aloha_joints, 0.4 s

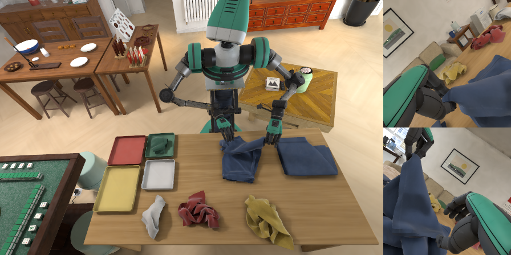R joints 54 44 -92 122 -32 -61 94, 465 -7 123, 62 22 -76, 72 25 65, 43, tips 15 18 124, 21 76 125, 4 76 126, -12 76 121, -27 78 109. L joints 28 53 -29 117 38 -51 24, 547 188 185, 32 -12 -94, -88 33 -35, 0, tips 15 -30 125, 19 -45 123, 5 -46 125, -12 -47 122, -28 -88 110. Torso joints 286. Base. Camera 1131 -152 1108, -61 -8 -79, -1 100 -9
[0.495, 0.917, -0.501, 2.036, 0.664, -0.887, 0.425, 0.00, 0.015, -0.030, 0.125, 0.019, -0.045, 0.123, 0.005, -0.046, 0.125, -0.012, -0.047, 0.122, -0.028, -0.088, 0.110, 0.949, 0.770, -1.613, 2.125, -0.565, -1.071, 1.649, 0.45, 0.015, 0.018, 0.124, 0.021, 0.076, 0.125, 0.004, 0.076, 0.126, -0.012, 0.076, 0.121, -0.027, 0.078, 0.109, 0.286, 0.000, 0.000, 0.000]

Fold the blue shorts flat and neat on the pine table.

[0.474, 0.947, -0.463, 2.108, 0.657, -0.906, 0.470, 0.00, 0.017, -0.055, 0.116, 0.020, -0.036, 0.119, 0.005, -0.040, 0.122, -0.012, -0.048, 0.122, -0.027, -0.089, 0.110, 0.954, 0.796, -1.612, 2.158, -0.543, -1.066, 1.633, 0.45, 0.015, 0.018, 0.124, 0.021, 0.076, 0.125, 0.004, 0.076, 0.125, -0.012, 0.077, 0.121, -0.027, 0.079, 0.109, 0.286, 0.000, 0.000, 0.000]
